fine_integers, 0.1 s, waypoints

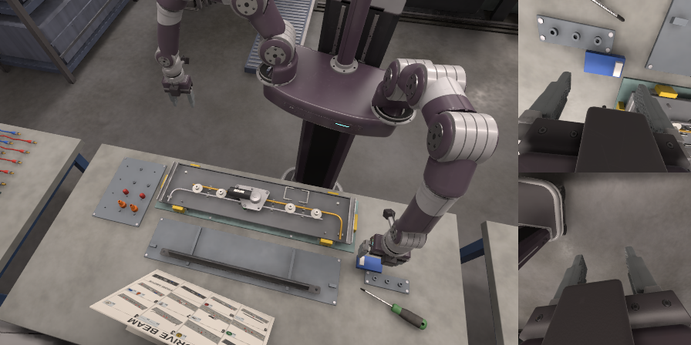R 168 -530 162, -1 0 -100, 33 -94 0, 58. L 415 313 100, -1 0 -100, 20 -98 0, 94. Base. Camera 768 104 1015, -44 -23 -87, -43 90 -2
16850,-53015,16240,30960,5259,-92,5839,41532,31279,10038,-31257,-3115,153,9400,0,0,0

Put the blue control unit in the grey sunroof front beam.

16894,-52944,16267,30942,5352,-90,5839,41440,31294,7785,-31272,-3196,162,9400,8,104,-11
